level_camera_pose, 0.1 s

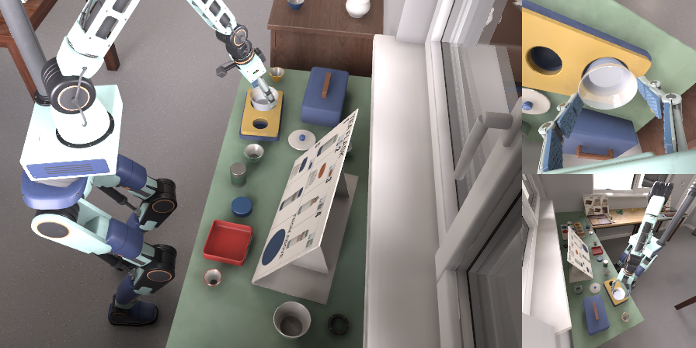R 5 1079 1192, 31 93 18, -52 0 86, 92. Base. Camera 1152, 0 78 62, 100 0 0
R501770548531593518448500586092 B500500500

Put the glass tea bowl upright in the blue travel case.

R501771548531593518448500586083
